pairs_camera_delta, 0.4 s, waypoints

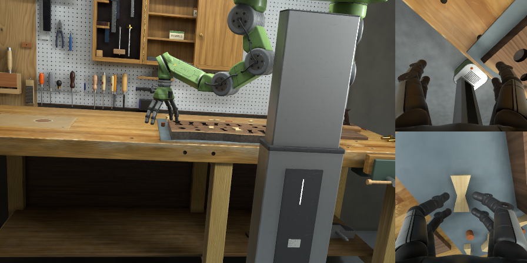R 570 -30 2038, -8 97 22, -96 -14 26, 42, tips 18 -29 147, 18 29 147, -18 29 147, -18 -29 147. L -158 -53 1720, -8 97 21, 67 -11 74, 126, tips 18 74 147, 18 -74 147, -18 -74 147, -18 74 147. Base. Camera 1315, 8 -97 -22

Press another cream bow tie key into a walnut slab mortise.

R: position x=-2 y=+23 z=+6 rotation rx=+0.0 ry=-0.3 rz=-0.1 grip=-1 thumb thumb_x=+0 thumb_y=+0 thumb_z=+0 index index_x=+0 index_y=+0 index_z=+0 middle middle_x=+0 middle_y=+0 middle_z=+0 ring ring_x=+0 ring_y=+0 ring_z=+0 | L: position x=+0 y=+1 z=+0 | base forward=+1 left=+0 turn_left=+0.0
